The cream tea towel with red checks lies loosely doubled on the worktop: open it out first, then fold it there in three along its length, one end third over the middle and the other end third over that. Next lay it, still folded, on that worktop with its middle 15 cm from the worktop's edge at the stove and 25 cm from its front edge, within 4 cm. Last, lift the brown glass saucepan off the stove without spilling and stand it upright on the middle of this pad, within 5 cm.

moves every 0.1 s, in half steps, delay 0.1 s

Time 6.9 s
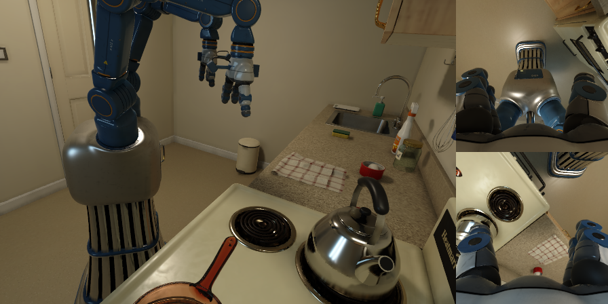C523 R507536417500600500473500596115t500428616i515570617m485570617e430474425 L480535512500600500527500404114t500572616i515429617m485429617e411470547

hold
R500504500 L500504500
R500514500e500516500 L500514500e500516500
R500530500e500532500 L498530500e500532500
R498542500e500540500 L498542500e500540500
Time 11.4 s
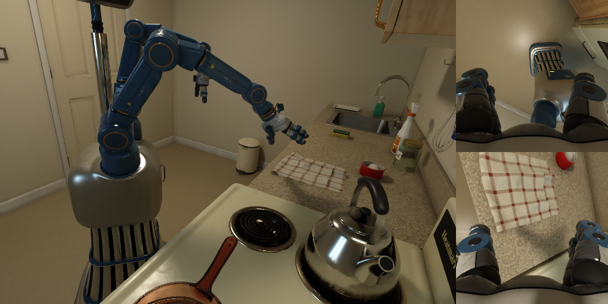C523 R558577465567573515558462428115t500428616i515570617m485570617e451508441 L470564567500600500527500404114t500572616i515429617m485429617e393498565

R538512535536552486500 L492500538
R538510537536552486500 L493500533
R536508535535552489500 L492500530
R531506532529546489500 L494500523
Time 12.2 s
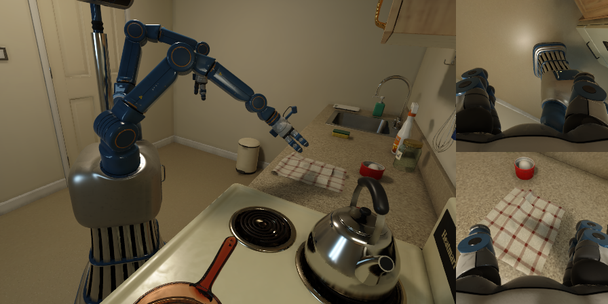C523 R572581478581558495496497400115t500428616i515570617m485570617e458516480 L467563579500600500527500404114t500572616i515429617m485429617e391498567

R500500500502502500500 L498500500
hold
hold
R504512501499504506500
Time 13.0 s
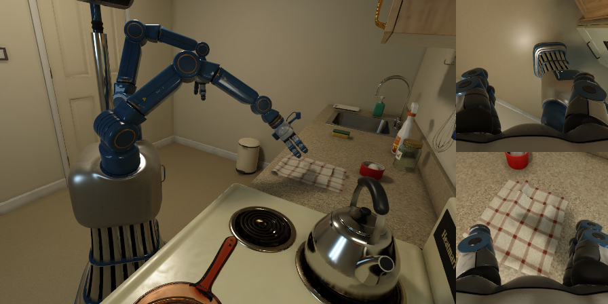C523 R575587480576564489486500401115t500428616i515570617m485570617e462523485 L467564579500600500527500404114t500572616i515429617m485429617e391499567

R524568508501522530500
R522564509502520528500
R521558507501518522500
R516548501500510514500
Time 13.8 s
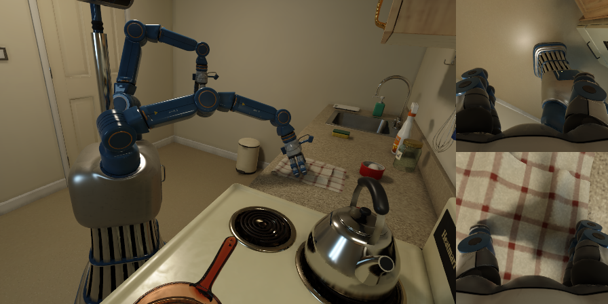C523 R584612482550583476465494406115t500428616i515570617m485570617e480554485 L467564579500600500527500404114t500572616i515429617m485429617e391499567

R502514500
hold
R500512498
Rm498498501
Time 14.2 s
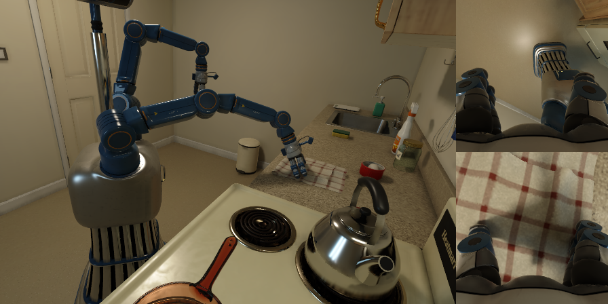C523 R584613482551583476465495406115t500428615i515570617m486572617e481555485 L467564579500600500527500404114t500572616i515429617m485429617e391498567

hold
hold
R493508495501500506500m497497501
R484506490504500512500
R471506484507500519500
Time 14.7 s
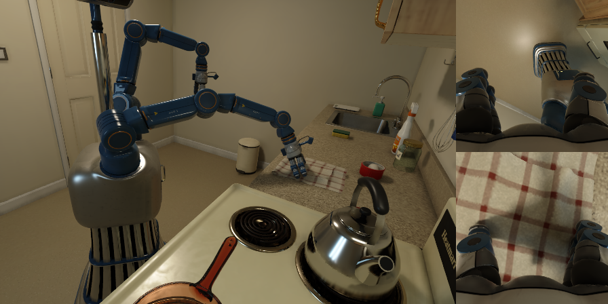C523 R584613482550583477465495406115t500427615i515570617m486571617e481555485 L467564579500600500527500404114t500572616i515429617m485429617e391499567

R458506478512500524500t500502501m496498501
R452506475515500528500
R449506473515500532500m496499501
R448508476515500532500m496499501
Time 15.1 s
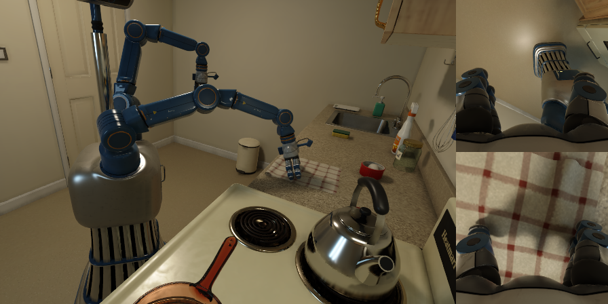C523 R576613478535592484466496406115t500428615i515570617m486570617e481549480 L467564579500600500527500404114t500572616i515429617m485429617e391499567

R448508476513500528500
R445506474509500519500m496498501
R443506474505498509500t500502501
R442506477m497497501
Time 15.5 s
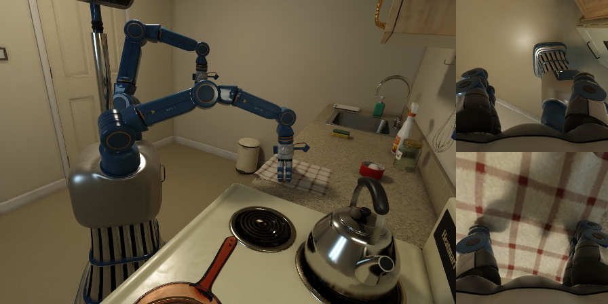C523 R565613472517598492467498406115t500428615i515570617m485571617e480543474 L467564579500600500527500404114t500572616i515429617m485429617e391499567

R444506476
R448506478
R454506481
R465506485500498500500
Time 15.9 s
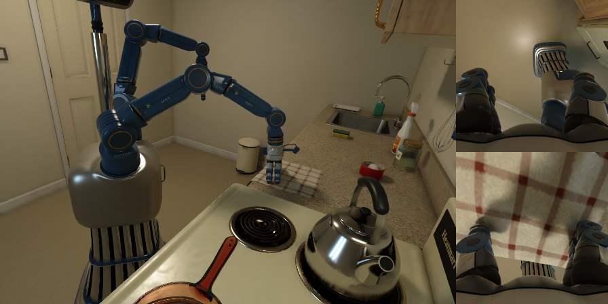C523 R555613468516598493468498405115t500428616i515570617m484571617e473530473 L467564579500600500527500404114t500572616i515429617m485429617e391499567

R476506488
R485506494
Rm498498501
hold
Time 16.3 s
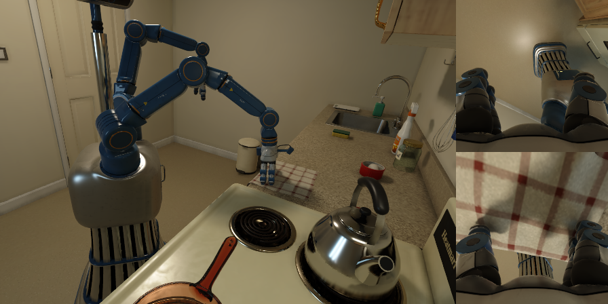C523 R548613465516598492469498405115t500428616i515570617m484570617e470526473 L467564579500600500527500404114t500572616i515429617m485429617e391499567

R498506498
R498504498
R498492498m499498501
R500478498
R508466497500502498500m501500500
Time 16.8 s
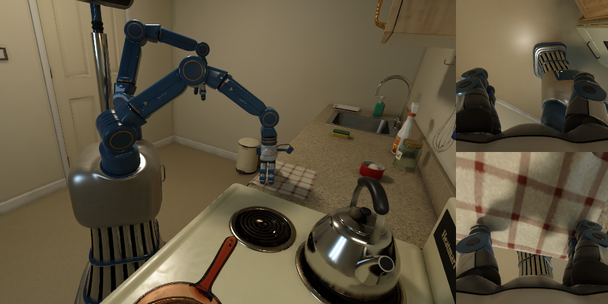C523 R548612465516598492469498405115t500429616i515570617m483570618e469525472 L467564579500600500527500404114t500572616i515429617m485429617e391499567

R519462493499504496500t500499500
R542472485497510492500m502502499
R565480478492514487500
R577484476492516485500
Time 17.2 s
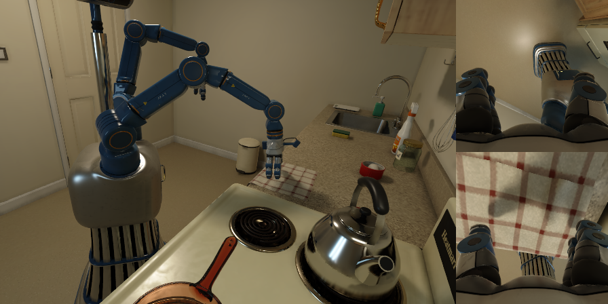C523 R553605463519598491465498407115t500429616i515570617m484569618e470526472 L467564579500600500527500404114t500572616i515429617m485429617e391499567

R577484476492516485500
R567486477492514487500
R556488483494510489500
R541492488496508490500
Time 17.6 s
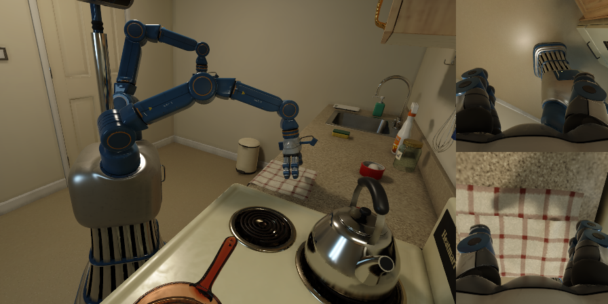C523 R569602458527595481453496412115t500428616i515570617m485571617e478538472 L467564579500600500527500404114t500572616i515429617m485429617e391499567

R527494492497506492500
R514496496
hold
hold
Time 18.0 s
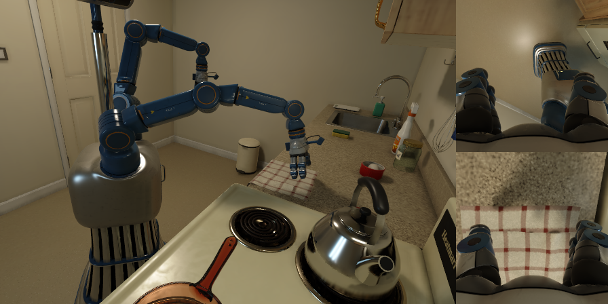C523 R576600456531593478449496414115t500428616i515570617m485571617e482546470 L467564579500600500527500404114t500572616i515429617m485429617e391499567

hold
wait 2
R505510503500494498500
R511522506497490496500
R515530506497488496500
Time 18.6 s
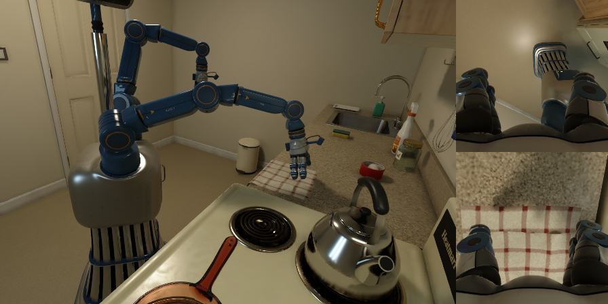C523 R577601456532592478451497413115t500428616i515570617m485571617e482546470 L467564579500600500527500404114t500572616i515429617m485429617e391499567

R516532501497490496500
R514530498
R510528496500498500500
R506522497
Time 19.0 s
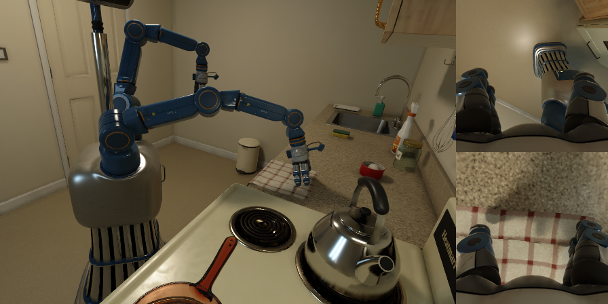C523 R580608457535591479457496410115t500428616i515570617m485571617e484551470 L467564579500600500527500404114t500572616i515429617m485429617e391499567

R504516497
R502512498
R500512500
R498508500
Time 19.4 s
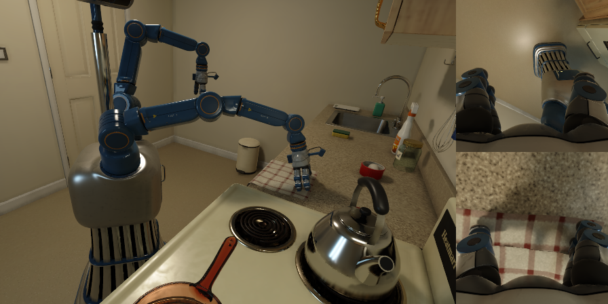C523 R581612456535591479457496410115t500428616i515570617m485571617e485554469 L467564579500600500527500404114t500572616i515429617m485429617e391499567

hold
hold
R490506504501500504500m499499501
R481506509503502508500m498499501
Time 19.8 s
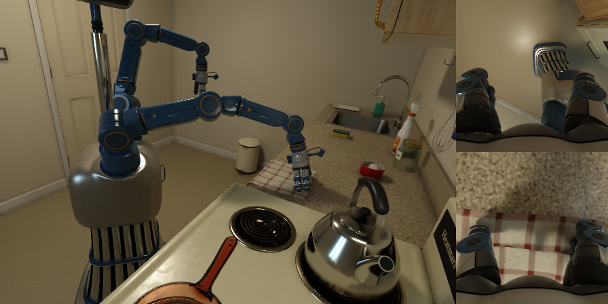C523 R581613457535591479457496410115t500428615i515570617m486571617e485554469 L467564579500600500527500404114t500572616i515429617m485429617e391498567

R472506513508502513500m498498501
R466506513511502519500
R464506516511502521500m497498501
R462506518511502521500m497498501
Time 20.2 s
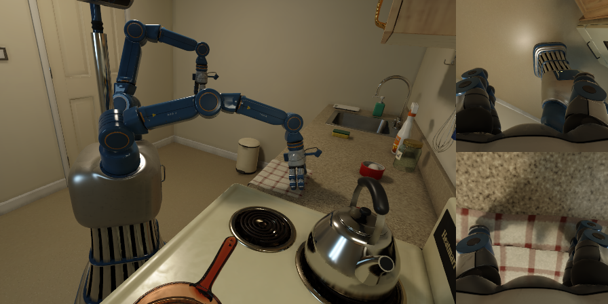C523 R576613459527595484456497410115t500428615i515570617m486571617e484551469 L467564579500600500527500404114t500572616i515429617m485429617e391499567

R462508518511502517500
R462506516508502511500m497497501
R460506516503502508500
R460506518
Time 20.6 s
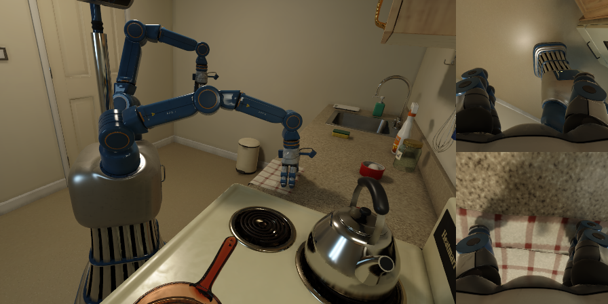C523 R568613463516598490455499411115t500428615i515570617m486572617e483547469 L467564579500600500527500404114t500572616i515429617m485429617e391499567

R460506518500502502500t500501501m496497501
R460506518
R462506518t500502501m497497501
R464506516500502502500
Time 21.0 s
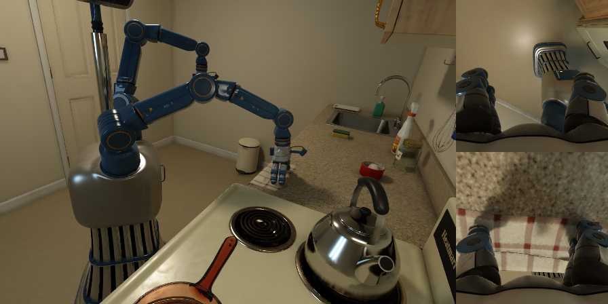C523 R560613466515598490454498411115t500427615i515570617m484571617e478538473 L467564579500600500527500404114t500572616i515429617m485429617e391499567

R472506513t500502501m498497501
R479506509m498497501
R487506506t500502501
hold
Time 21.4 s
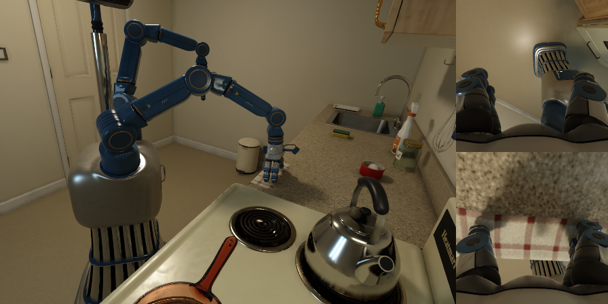C523 R555613469515598490454498411115t500428615i515570617m484571617e474533476 L467564579500600500527500404114t500572616i515429617m485429617e391499567

hold
Rt500502501
R498508500500500500500m499497501
hold
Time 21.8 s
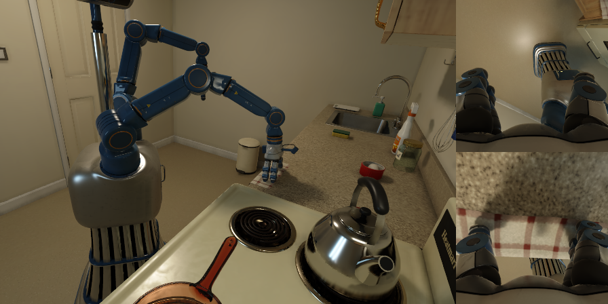C523 R554613470515598490453498412115t500428615i515570617m484570617e473532476 L467564579500600500527500404114t500572616i515429617m485429617e391499567

hold
Rm499497502
hold
hold
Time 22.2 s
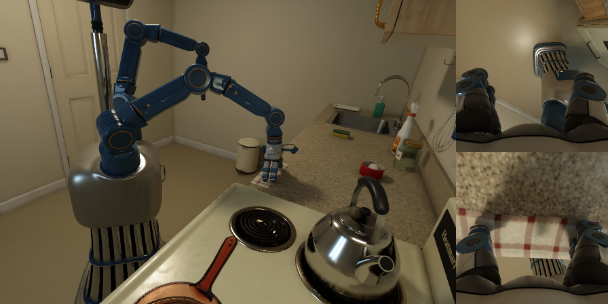C523 R554613470515598490453498412115t500428616i515570617m484571617e473532476 L467564579500600500527500404114t500572616i515429617m485429617e391499567

hold
R498508498t500502500
Rm500497501
hold
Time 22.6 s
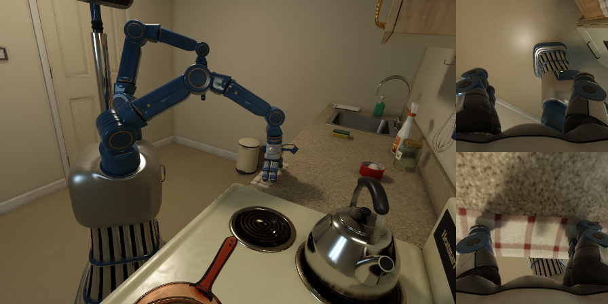C523 R554613470515598490453498412115t500428616i515570617m484570618e473532476 L467564579500600500527500404114t500572616i515429617m485429617e391499567

Rt500503501
Rt500504502
Rt500506503
Rt500508503
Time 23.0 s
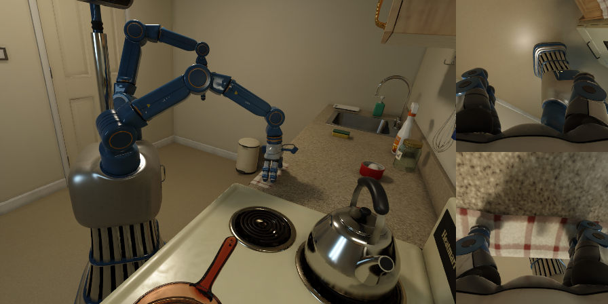C523 R554613470515598490453498412115t500429615i515570617m485570617e473532476 L467564579500600500527500404114t500572616i515429617m485429617e391499567

Rt500509504m499498502
hold
hold
hold
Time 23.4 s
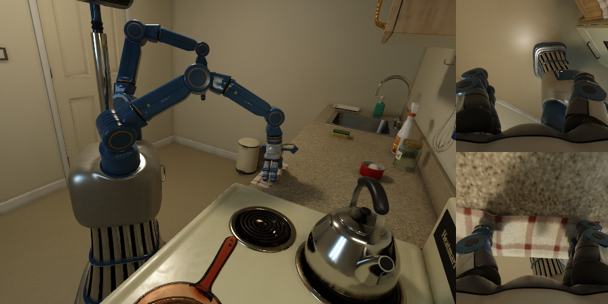C523 R554613470515598491453499411115t500433617i515570617m485571618e473532476 L467564579500600500527500404114t500572616i515429617m485429617e391499567

Rm500497501
hold
Rm500498500
hold
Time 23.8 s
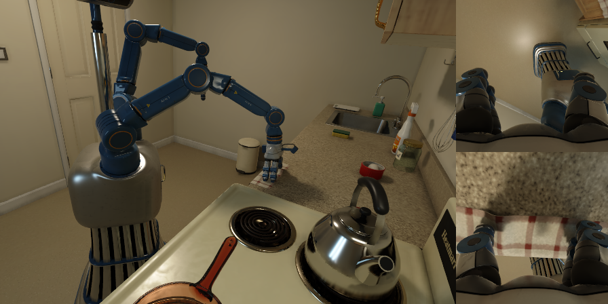C523 R554613470515598491453499411114t500434618i515570617m485570618e473532476 L467564579500600500527500404114t500572616i515429617m485429617e391499567

hold
hold
hold
hold
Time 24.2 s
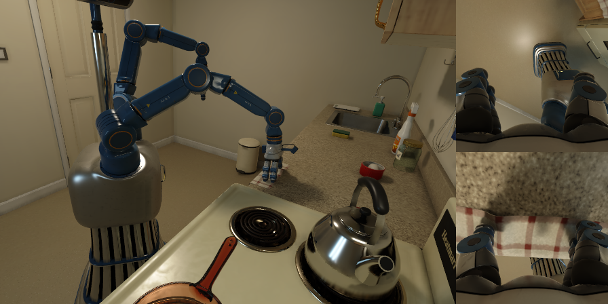C523 R554613470516598491454499411114t500434618i515570617m485571617e473532476 L467564579500600500527500404114t500572616i515429617m485429617e391499567

hold
hold
R505508493
R514508488m500497501
R516510487
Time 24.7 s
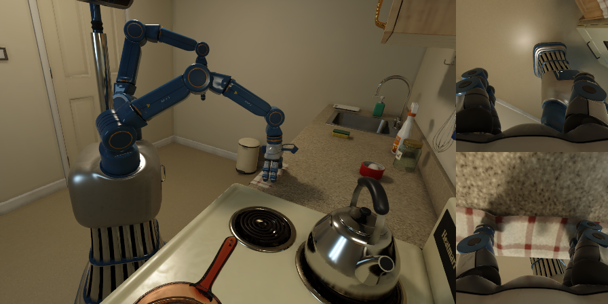C523 R554613470515598491454499411114t500434618i515570617m485570617e473532476 L467564579500600500527500404114t500572616i515429617m485429617e391499567

R514510488
R509510493
hold
Rm501499501
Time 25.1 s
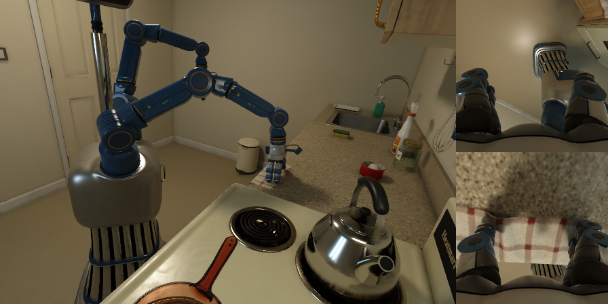C523 R557613468515598491454499411112t500435618i515570617m484569617e476535474 L467564579500600500527500404114t500572616i515429617m485429617e391499567

hold
hold
Rm501499500
hold
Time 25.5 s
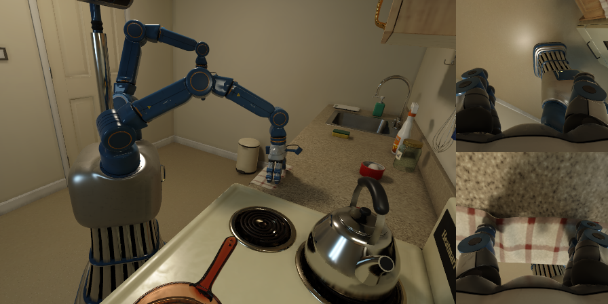C523 R557612468515598491454500411112t500435618i515570617m485570618e476535474 L467564579500600500527500404114t500572616i515429617m485429617e391499567

Rm501500500
hold
hold
Rm500500501
hold
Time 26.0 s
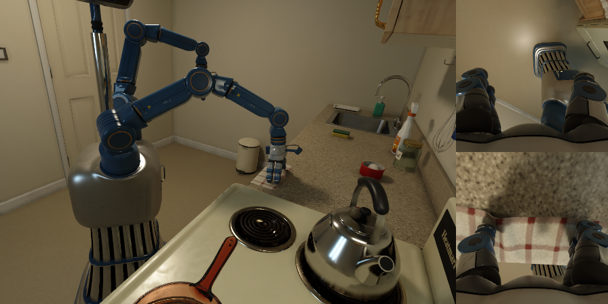C523 R557613468516598492454500411113t500435618i515570617m485570617e476535474 L467564579500600500527500404114t500572616i515429617m485429617e391499567

hold
Rm499498500
hold
R507510493
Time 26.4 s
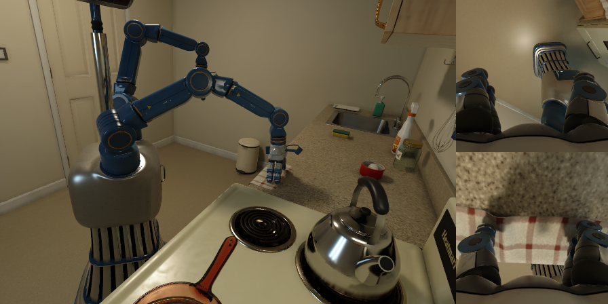C523 R557613468516598492454500411113t500435618i515570617m485571618e476535474 L467564579500600500527500404114t500572616i515429617m485429617e391499567

R516508487
R527508482
R537508476498502502500
R540508473
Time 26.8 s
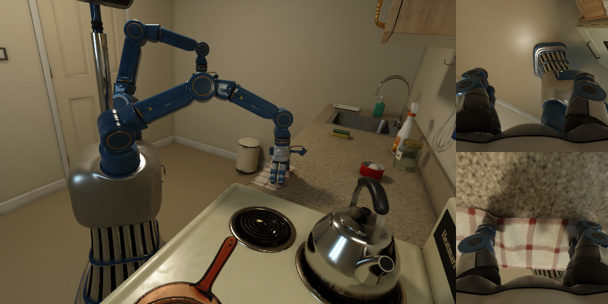C523 R562612465515598492454500411112t500436619i515570617m484570617e478538473 L467564579500600500527500404114t500572616i515429617m485429617e391499567

R540508473496502501500
R541508475493500495500
R541508475490500489500m501500500
R538508474485502484500
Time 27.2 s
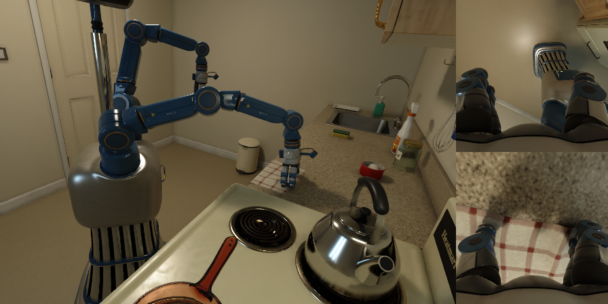C523 R571612460518598490454499411112t500436619i515570617m484570617e484549468 L467564579500600500527500404114t500572616i515429617m485429617e391499567

R538508474483502480500m501501500
R541508475482500478500
R541508475480500477500t500502500
R539506476480500477500
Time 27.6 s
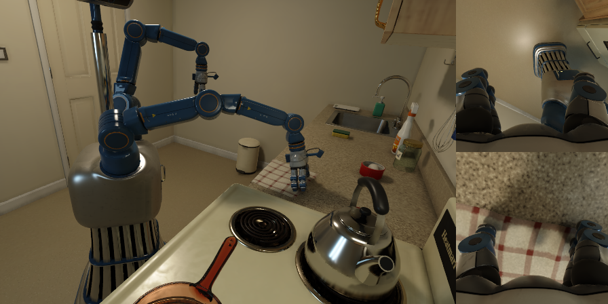C523 R579612455534592480453498412113t500436619i515570617m485571617e485552468 L467564579500600500527500404114t500572616i515429617m485429617e391499567

R537506476482500476500m500499501
R531506481485500480500t500503501
R522504486488500488500m500498501
R513504490493500493500t500503502m499497501
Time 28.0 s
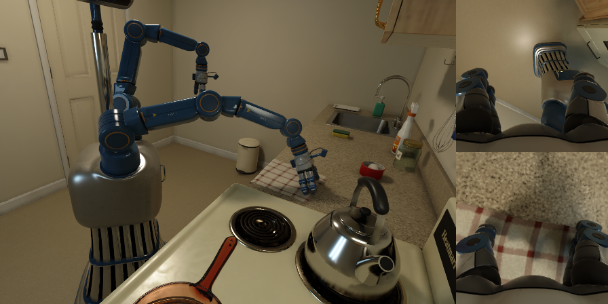C523 R586612452547583471453496412112t500437618i515570617m485572617e485554471 L467564579500600500527500404114t500572616i515429617m485429617e391499567

hold
R500506498t500503501
Rt500501500
Rt500500499
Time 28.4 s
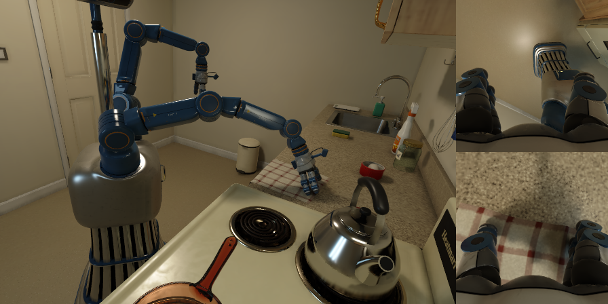C523 R588612451550581469453496412110t500438620i515570617m485570617e485554472 L467564579500600500527500404114t500572616i515429617m485429617e391499567

Rt500499499
hold
hold
Rm499500500
Rt500501500
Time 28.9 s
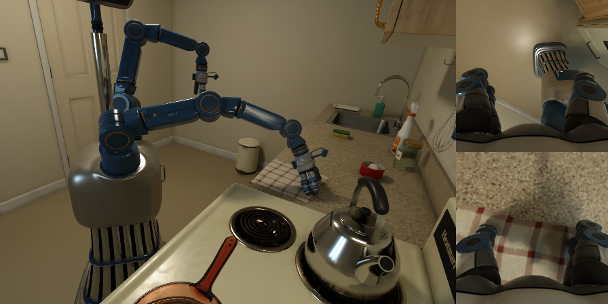C523 R588612451550581469453495412111t500437618i515570617m485570617e485554472 L467564579500600500527500404114t500572616i515429617m485429617e391499567

Rt500501501
Rt500502501
hold
R500506498498500500500
R505506493497498496500
R511506490499498492500
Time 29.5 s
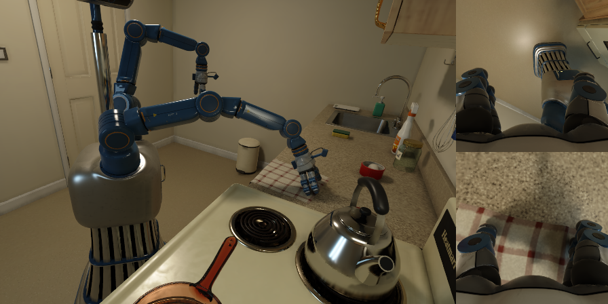C523 R588612451550581469453495412111t500437619i515570617m485570617e485554472 L467564579500600500527500404114t500572616i515429617m485429617e391499567

R518506487496498490500
R522504486494496489500
R521504489495494491500t500495498
R517504491497496492500t500493497m498497502
